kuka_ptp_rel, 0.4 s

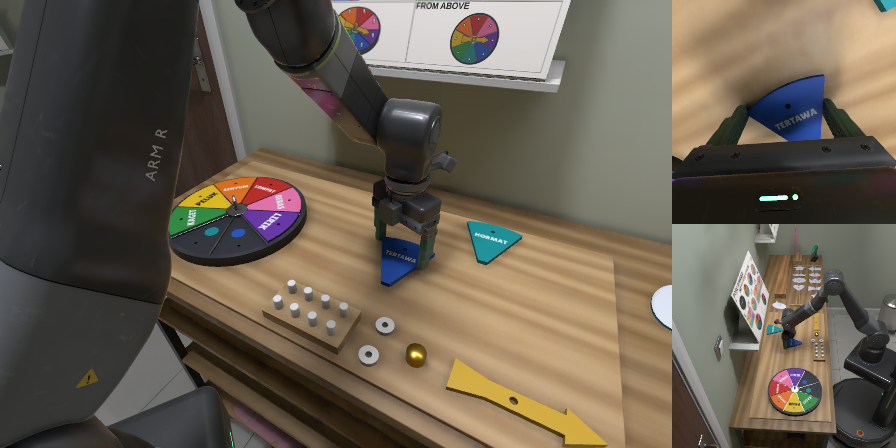R joints -33 47 86 0 47 20, 524 229 31, 0 0 -100, 23 -97 0, 94. Torso joints 405. Base. Camera 241 -153 444, 30 73 -61, 91 -41 -5

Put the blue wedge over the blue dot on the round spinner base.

PTP_REL {A1 -3.71, A2 -4.40, A3 3.60, A4 -0.01, A5 0.17, A6 -23.19}
GRIP(86.0)
